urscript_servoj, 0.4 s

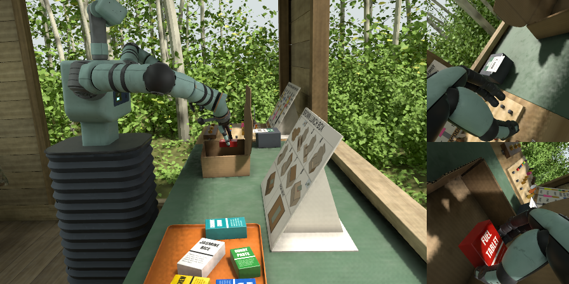R joints 84 46 -91 93 108 -36 -28, 506 -37 110, 25 0 -97, 1 100 0, 40, tips 14 13 104, 17 65 105, 3 65 105. L joints 71 126 -102 125 153 -16 -60, 331 439 176, 16 -7 -99, -89 42 -17, 32, tips 13 -17 105, 17 -62 106, 4 -62 105. Torso joints 312. Base. Camera 556 -1359 434, -8 97 -24, 100 7 -6
servoj([1.4632, 0.8090, -1.5856, 1.6171, 1.8783, -0.6209, -0.4943]) # right
rq_move(130) # right
set_thumb([0.014, 0.013, 0.104]) # right
set_index([0.017, 0.065, 0.105]) # right
set_middle([0.003, 0.065, 0.105]) # right
servoj([1.2383, 2.2010, -1.7818, 2.1831, 2.6750, -0.2859, -1.0397]) # left
rq_move(154) # left
set_thumb([0.013, -0.017, 0.105]) # left
set_index([0.017, -0.062, 0.106]) # left
set_middle([0.004, -0.062, 0.105]) # left
set_torso([0.312])
set_base([0.000, 0.000, 0.0000])

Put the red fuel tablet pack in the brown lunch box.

servoj([1.4509, 0.7342, -1.5357, 1.5402, 1.9557, -0.6783, -0.5954]) # right
rq_move(177) # right
set_thumb([0.014, 0.033, 0.100]) # right
set_index([0.017, 0.052, 0.102]) # right
set_middle([0.004, 0.058, 0.103]) # right
servoj([1.2368, 2.2024, -1.7798, 2.1861, 2.6733, -0.2844, -1.0383]) # left
set_thumb([0.012, -0.018, 0.104]) # left
set_middle([0.004, -0.062, 0.106]) # left
